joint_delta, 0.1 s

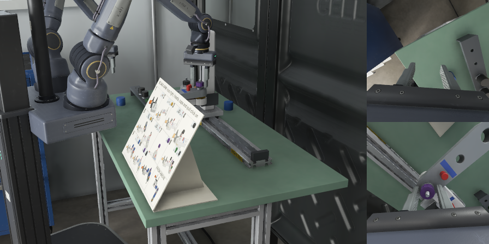R joints 4 22 -11 102 -18 53 143, 437 -323 213, 0 2 -100, -55 84 2, 37. L joints 12 27 -12 107 -20 40 33, 411 364 139, 0 0 -100, 65 -76 0, 53. Torso joints 581. Base. Camera -591 -1605 664, 56 75 -34, 80 -60 -2

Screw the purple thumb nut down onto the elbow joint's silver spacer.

R553496569504464502235500 L500500500500500501500500
